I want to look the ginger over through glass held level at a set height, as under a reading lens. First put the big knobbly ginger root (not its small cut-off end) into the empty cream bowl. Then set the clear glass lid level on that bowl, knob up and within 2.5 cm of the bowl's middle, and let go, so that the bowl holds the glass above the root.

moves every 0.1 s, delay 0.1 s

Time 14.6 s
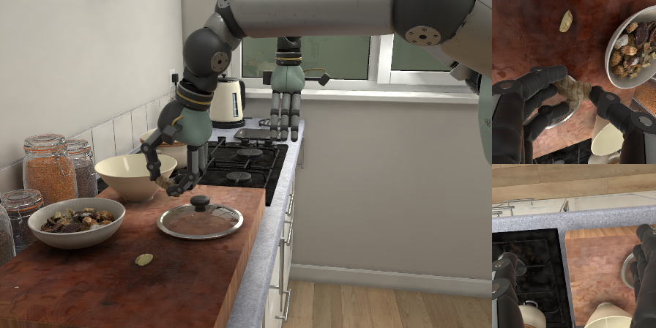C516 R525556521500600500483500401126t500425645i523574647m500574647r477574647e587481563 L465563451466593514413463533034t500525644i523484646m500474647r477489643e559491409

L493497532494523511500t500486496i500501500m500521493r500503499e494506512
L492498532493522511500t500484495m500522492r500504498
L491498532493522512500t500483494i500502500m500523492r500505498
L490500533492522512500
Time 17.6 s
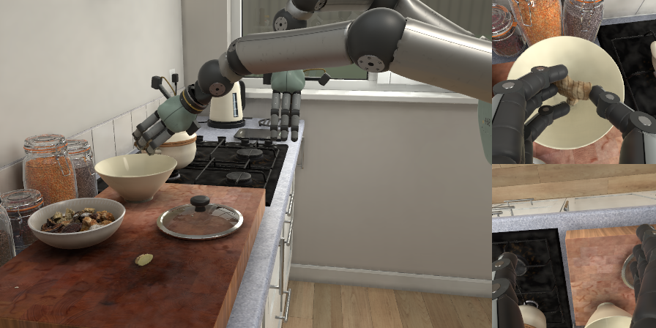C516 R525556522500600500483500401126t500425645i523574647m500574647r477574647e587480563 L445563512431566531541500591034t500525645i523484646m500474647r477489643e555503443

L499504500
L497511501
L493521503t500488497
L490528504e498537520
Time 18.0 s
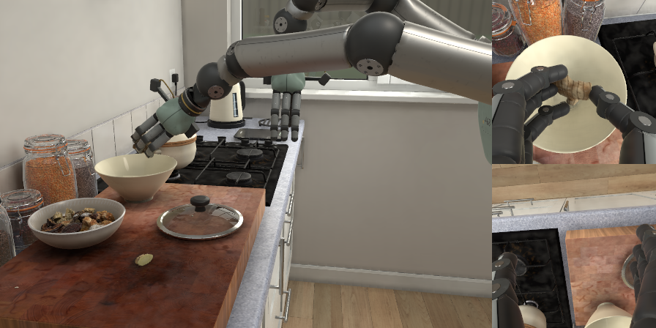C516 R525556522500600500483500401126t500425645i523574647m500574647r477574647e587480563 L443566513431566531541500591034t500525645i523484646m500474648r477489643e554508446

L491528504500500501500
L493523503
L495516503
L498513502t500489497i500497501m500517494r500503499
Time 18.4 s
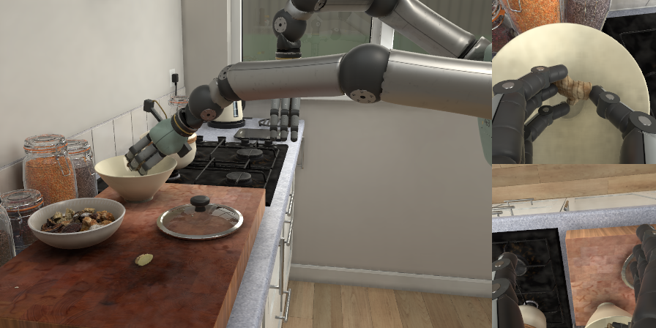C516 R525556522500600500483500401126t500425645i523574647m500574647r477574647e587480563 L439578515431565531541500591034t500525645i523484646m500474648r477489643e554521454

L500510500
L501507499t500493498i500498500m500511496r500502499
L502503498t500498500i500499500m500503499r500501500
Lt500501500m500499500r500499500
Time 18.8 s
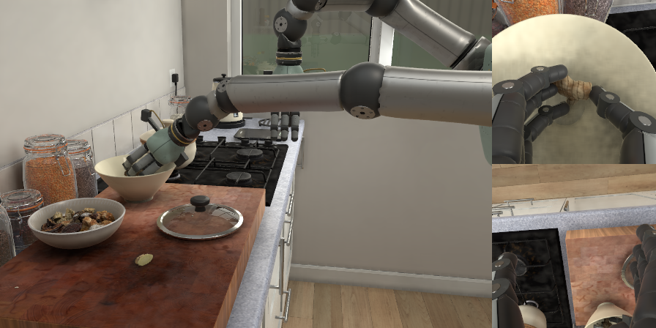C516 R525556522500600500483500401126t500425645i523574647m500574647r477574647e587480563 L437582516431565531541500591034t500525645i523484646m500474647r477489643e555526457

hold
Lt500501500i500499500m500499500r500499500
Lt500501500i500498500m500499500r500498500
Lt500504500i500495500m500496500r500496500
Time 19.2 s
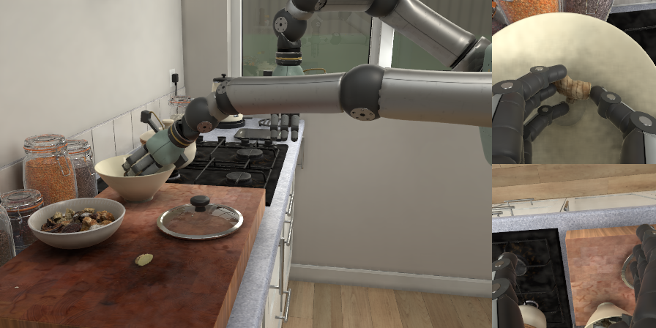C516 R525556522500600500483500401126t500425645i523574647m500574647r477574647e587480563 L437582516431565531541500591037t500527645i523483646m500472648r477488643e555526457

Lt500507500i500489500m500494500r500487502
Lt500508500i500486500m500494499r500483503
Lt500505500m500497499r500485503
Lm500500499
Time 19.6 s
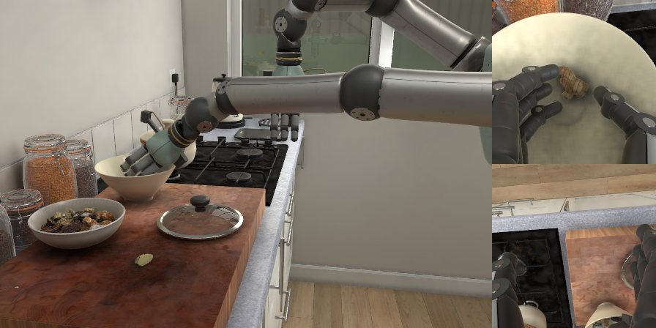C516 R525556522500600500483500401126t500425645i523574647m500574647r477574647e587481563 L437582516431565531541500591049t500533645i523471646m500467647r477475645e555526457

Lr500495501
Lm500501500
hold
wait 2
L505493498
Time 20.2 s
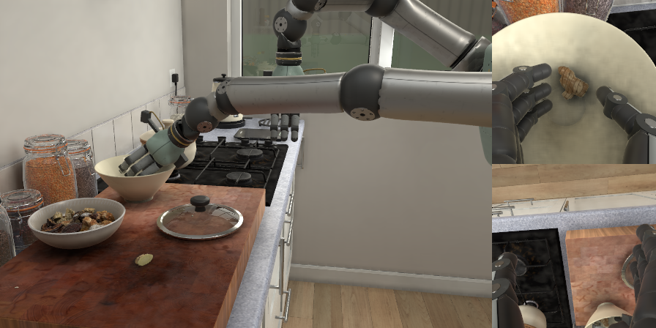C516 R525556522500600500483500401126t500425645i523574647m500574647r477574647e587481563 L437582516431565531541500591049t500534645i523467646m500467647r477468647e555526457

L508486497
L512472494
L518462490
L526462482e496463456
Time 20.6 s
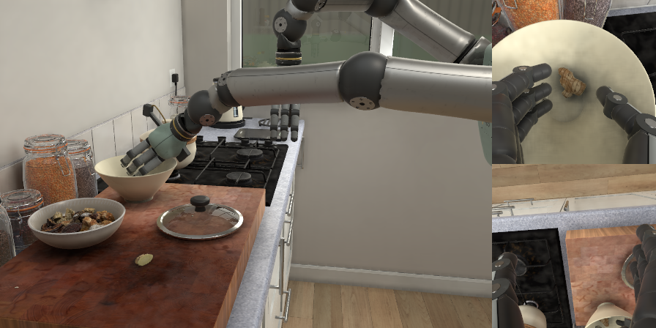C516 R525556522500600500483500401126t500425645i523574647m500574647r477574647e587480563 L440574514430565531541500591049t500534645i523467646m500467647r477468647e553513447

L532470475500500500500e497469447
L535482467e500475442
L538494462501500501500e504481441
L539505461
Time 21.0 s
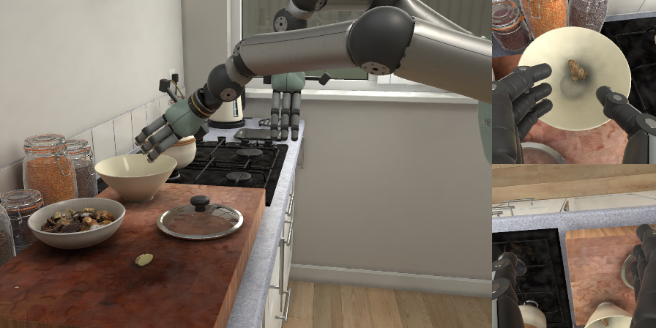C516 R525556522500600500483500401126t500425645i523574647m500574647r477574647e587480563 L452563505430564531541501591049t500534645i523467646m500467647r477468647e553502428

L539506461
L539505461500500500500
L538504462500500501500
L536504462
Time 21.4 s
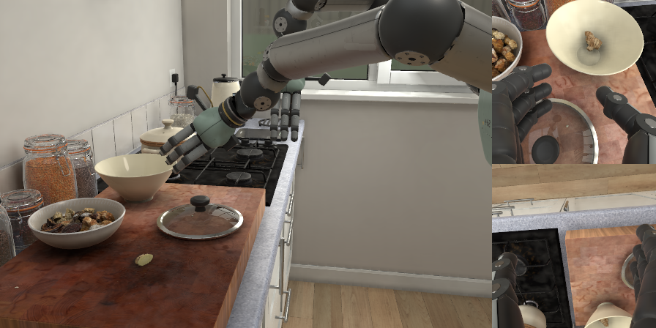C516 R525556522500600500483500401126t500425645i523574647m500574647r477574647e587481563 L468565488429563531541500591049t500534645i523467646m500467647r477468647e558497404

L531503466501501500500
L523502476
L513502487500500500500
L506501495
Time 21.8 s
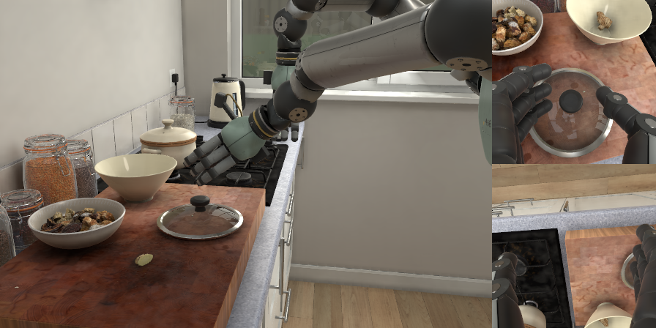C516 R525556521500600500483500401126t500425645i523574647m500574647r477574647e587481563 L481566474428561533541500591049t500534645i523467646m500467647r477468647e565497386

hold
hold
hold
hold
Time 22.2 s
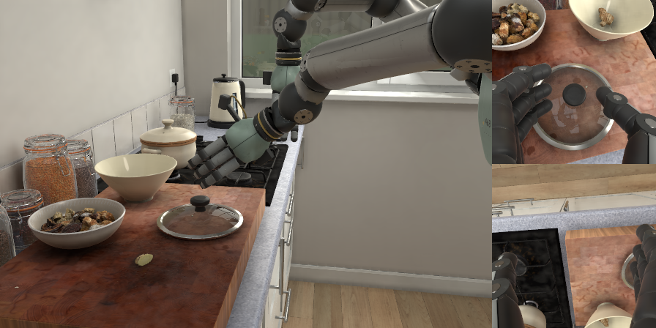C516 R525556522500600500483500401126t500425645i523574647m500574647r477574647e587481563 L482566472428562532541500591049t500534645i523467646m500467647r477468647e565497384

hold
L501499501
L501499502
hold
hold
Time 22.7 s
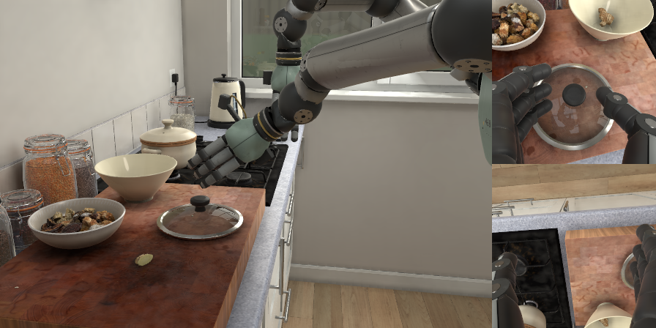C516 R525556521500600500483500401126t500425645i523574647m500574647r477574647e587481563 L482566473428562532541500591049t500534645i523467646m500467647r477468647e565497384

hold
Lt500502501i500496501m500498501r500496501
Lt500512503i500482502m500488503r500483502
Lt500523504i500459499m500474503r500457498
Lt500533500i500447490m500466499r500443487
Lt500530498i500452483m500471497r500450481
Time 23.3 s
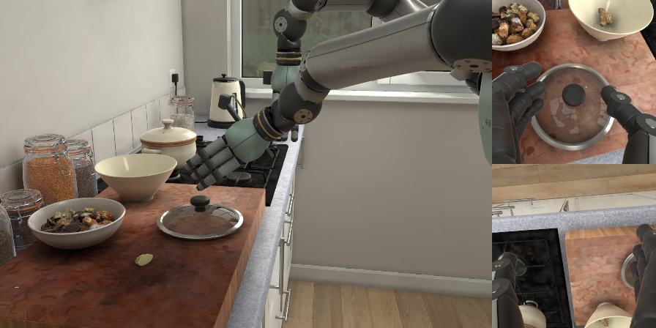C516 R525556522500600500483500401126t500425645i523574647m500574647r477574647e587481563 L482566473428562532541500591083t500549649i523438649m500449650r477438649e565497384

Li500476488r500476488
Lt500511497i500487491r500488492
Lr500494495
Li500492493
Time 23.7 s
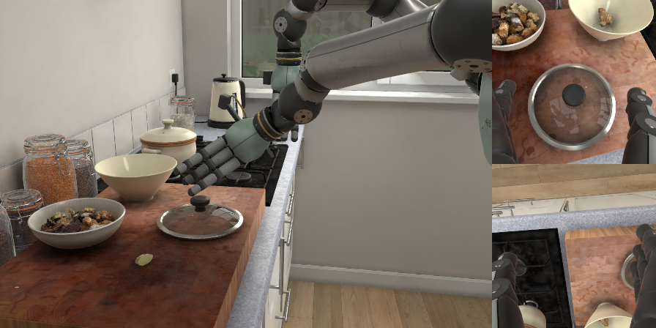C516 R525556521500600500483500401126t500425645i523574647m500574647r477574647e587481563 L482566473428562532541500591126t500573646i523404635m500426647r477401632e565497384

L501501501t500499499i500495496m500503500
L500506502t500494499m500507500
L499510503t500491499m500509499
L498511504t500490499m500510499
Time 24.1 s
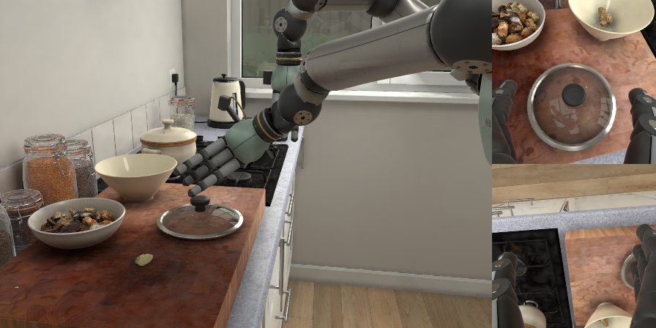C516 R525556521500600500483500401126t500425645i523574647m500574647r477574647e587481563 L482568473428562532541500591121t500570646i523398630m500432647r477398630e564499385

L498511504t500491499m500510499
L499512504t500492500m500510500e494504508
L498513503t500493500m500510500
L497512503t500494500m500511500
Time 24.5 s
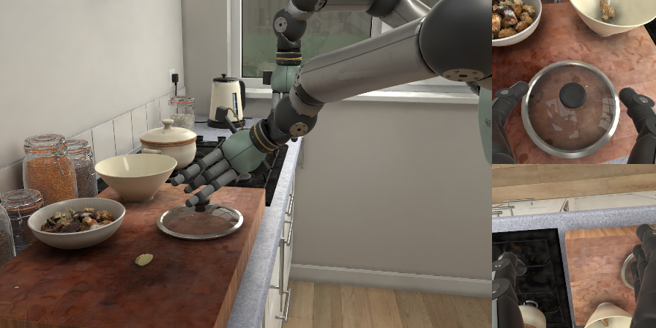C516 R525556521500600500483500401126t500425645i523574647m500574647r477574647e587481563 L480573474428562532541500591100t500560645i523398629m500443646r477398630e563500387

L497512502t500493500m500511500
L498512502t500493499m500512500
L499513502t500492499m500505500
L499512502t500492500m500505500
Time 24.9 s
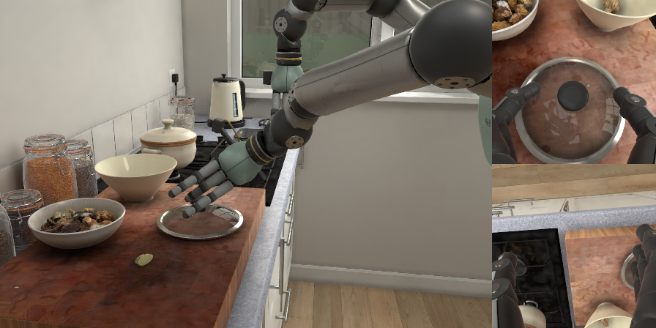C516 R525556521500600500483500401126t500425645i523574647m500574647r477574647e587481563 L479579475428562532541500591079t500553645i523398629m500456646r477398630e561503389

L500512501t500491500m500504500
L501510500t500491500m500504500
L502507500t500500501m500505500
Lt500489499i500503502m500521496r500503502
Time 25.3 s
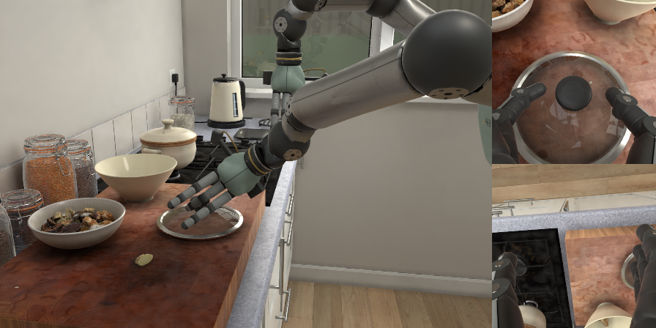C516 R525556522500600500483500401126t500425645i523574647m500574647r477574647e587481563 L478584475428562532541500591065t500544645i523398629m500462646r477398630e559506389

L502500501t500498500i500500499m500501500r500500499
Lt500496500i500499499m500497501r500499499
Lt500496500m500494502
Lt500495500
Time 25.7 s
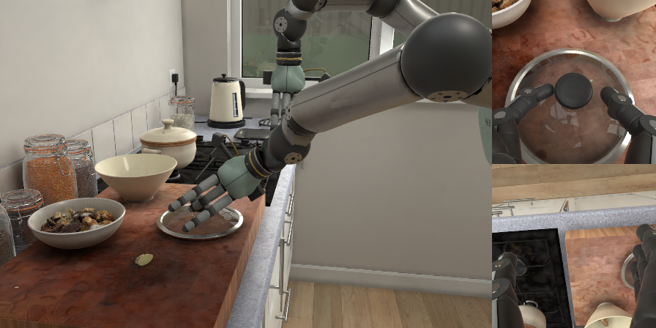C516 R525556521500600500483500401126t500425645i523574647m500574647r477574647e587481563 L478585476428562532541500591054t500539645i523399630m500468646r477399630e559507390

Lt500495500
Lt500495500
Lt500495500
Lt500495500
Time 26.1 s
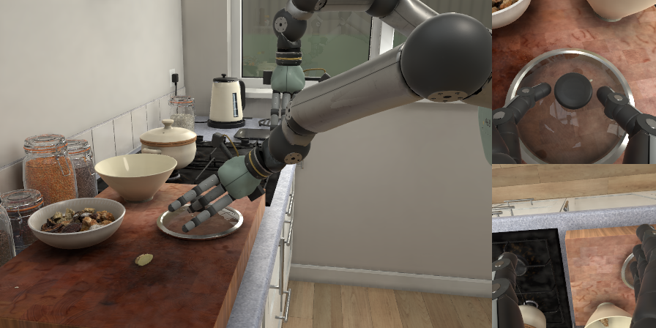C516 R525556522500600500483500401126t500425645i523574647m500574647r477574647e587481563 L478585476428562532541500591050t500534645i523397629m500467647r477398629e559507390

Lt500495500
Lt500495500
Lt500495500
Lt500495500
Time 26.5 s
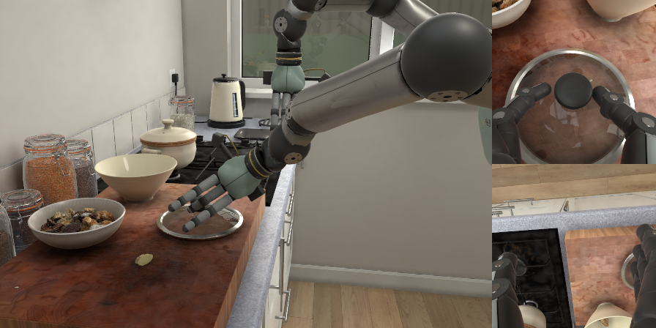C516 R525556522500600500483500401126t500425645i523574647m500574647r477574647e587481563 L478585476428562532541500591045t500529645i523397629m500467647r477398629e559507390

Lt500495500
Lt500497499m500505499
Lt500488496i500504503m500520495r500504503
Lt500478491i500506505m500535487r500506505
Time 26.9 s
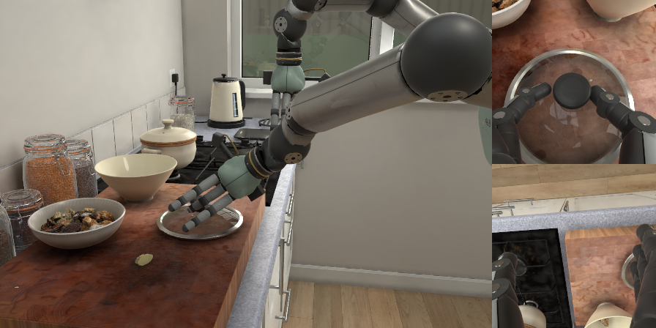C516 R525556522500600500483500401126t500425645i523574647m500574647r477574647e587481563 L478585476428562532541500591040t500525645i523397629m500468647r477398629e559507390

Lt500471486i500506505m500542479r500506505
L501497500i500506505m500541480r500506505
L501491501t500470486i500506505m500542479r500506505
L501482502t500474488i500507505m500538482r500507505
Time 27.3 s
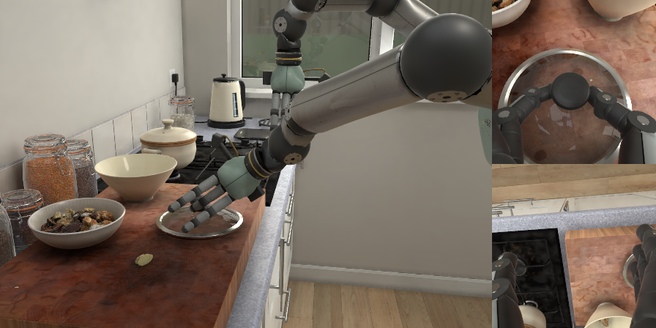C516 R525556521500600500483500401126t500425645i523574647m500574647r477574647e587481563 L478585475428562532541500591028t500520643i523405635m500475645r477405635e559506389

L502471502t500480492i500507504m500530488r500507504
L502464501t500486496i500507504m500522493r500507504
L502468501t500484495i500507504m500526491r500507504
L502479500t500480492i500507504m500530488r500507504
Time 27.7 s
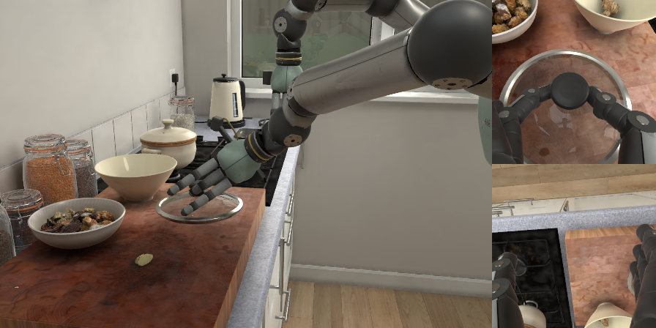C516 R525556521500600500483500401126t500425645i523574647m500574647r477574647e587481563 L478573476428561532541500591029t500521644i523413641m500475645r477413641e562500388

L501490501t500477490i500507504m500534485r500507504
Lt500474488m500538482
Lt500472486m500542479
Lr500501500
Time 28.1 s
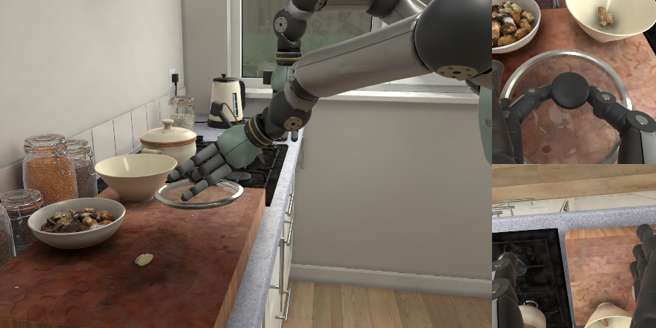C516 R525556522500600500483500401126t500425645i523574647m500574647r477574647e587481563 L478570476428562532541500591028t500520644i523421645m500475645r477421645e562500388

Lt500472486m500543478
L501493501r500501500
L500487503
L497476506e500488509
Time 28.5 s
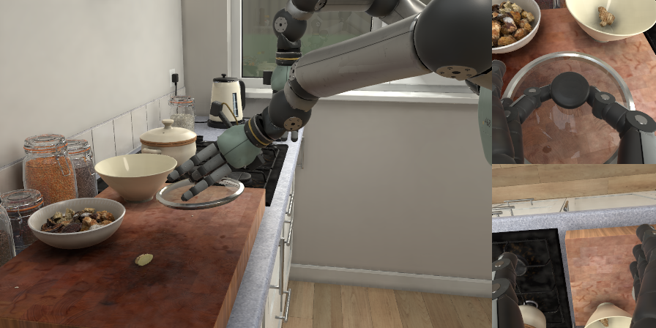C516 R525556521500600500483500401126t500425645i523574647m500574647r477574647e587481563 L478570476428562532541500591026t500519643i523421645m500475645r477422645e562499388

L493470510e499486514
L483468518e495488523
L475474526501500501500e490494533
L469481531
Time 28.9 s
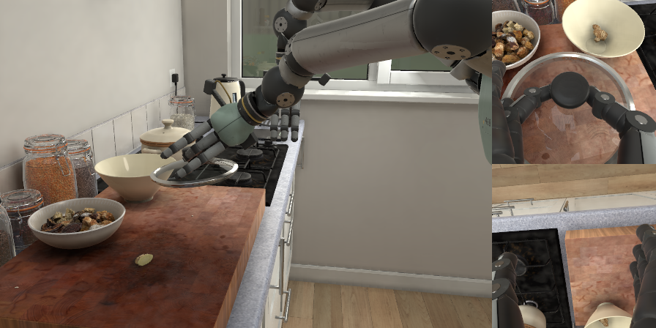C516 R525556521500600500483500401126t500425645i523574647m500574647r477574647e587480563 L472557482428561533541500591026t500519643i523421645m500476645r477422645e561493398

L468492532
L467496533501500501500
L467498533
L467499532
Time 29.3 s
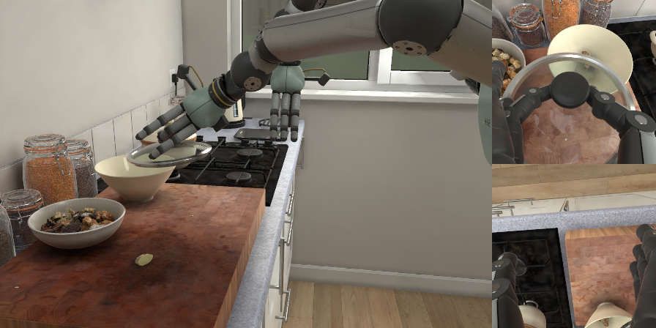C516 R525557522500600500483500401126t500425645i523574647m500574647r477574647e587480563 L457554496428561533541499591025t500519643i523421645m500476645r477422645e555497416

L467500532501500501500
L469500530
L473501526501499502500
L483500519
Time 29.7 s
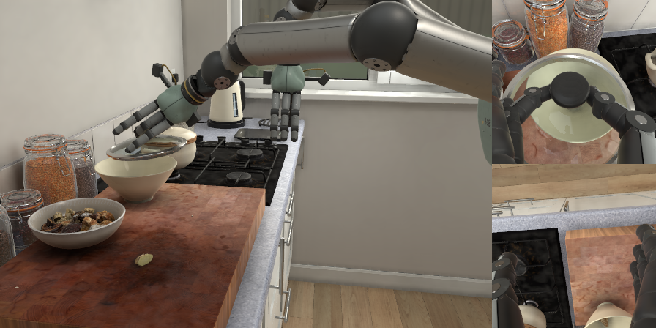C516 R525556522500600500483500401126t500425645i523574647m500574647r477574647e587480563 L444555508428560534541498591025t500519643i523421645m500476645r477422645e553503433

L492499511
L498497503
hold
hold
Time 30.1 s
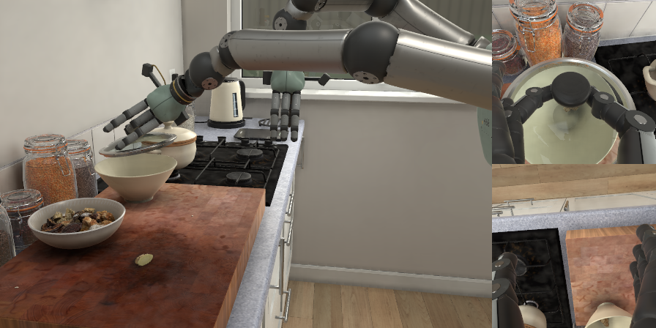C516 R525556522500600500483500401126t500425645i523574647m500574647r477574647e587480563 L438555514427559534541498591023t500518643i523421645m500477645r477422645e554508445

L502499499
hold
hold
hold
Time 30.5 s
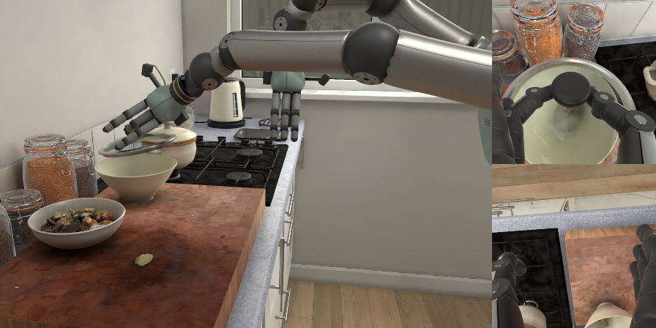C516 R525556522500600500483500401126t500425645i523574647m500574647r477574647e587480563 L438555514427559534541498591023t500518643i523421645m500477645r477422645e554509446

hold
L503497497
L504498497
hold
